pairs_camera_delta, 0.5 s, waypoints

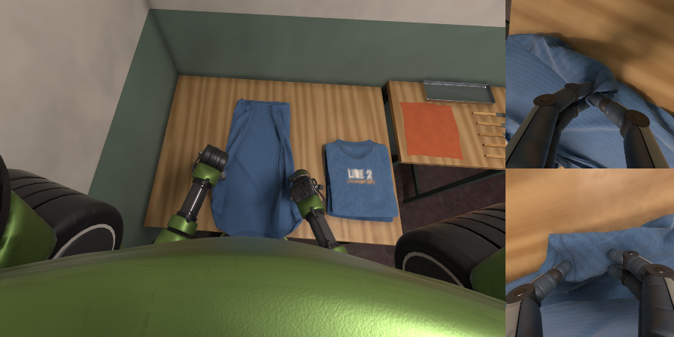R 182 90 977, 0 35 94, -22 92 -34, 46, tips 0 -32 146, 12 31 147, -12 31 147. L -133 27 933, 2 51 86, -26 -83 50, 0, tips 0 7 146, 12 -4 146, -12 -4 148. Base. Camera 977, 0 -35 -94

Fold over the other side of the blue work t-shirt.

R: position x=+0 y=+2 z=+0 grip=-12 thumb thumb_x=+0 thumb_y=+7 thumb_z=+0 index index_x=+0 index_y=-7 index_z=+0 middle middle_x=+0 middle_y=-7 middle_z=+0 | L: position x=+0 y=+0 z=+1 thumb thumb_x=+0 thumb_y=-29 thumb_z=-18 index index_x=+0 index_y=+20 index_z=-11 middle middle_x=+0 middle_y=+24 middle_z=-13 | base forward=+0 left=+0 turn_left=+0.0
